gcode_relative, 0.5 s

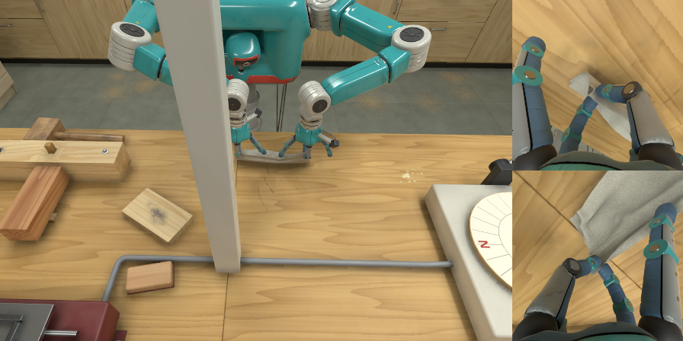R 409 5 906, 0 -1 -100, 100 3 0, 0, tips 0 -4 123, 80 0 120, 0 9 124, -85 0 118. L 414 215 906, 0 1 -100, 100 3 0, 0, tips 0 7 120, 75 0 122, 0 -6 119, -76 0 122. Camera 1119 84 1642, -65 -2 -76, -3 100 0

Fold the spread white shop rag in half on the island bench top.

T1 G91 G1 X27.3 Y-1.1 Z-32.1
T2 G91 G1 X27.3 Y-0.5 Z-32.5
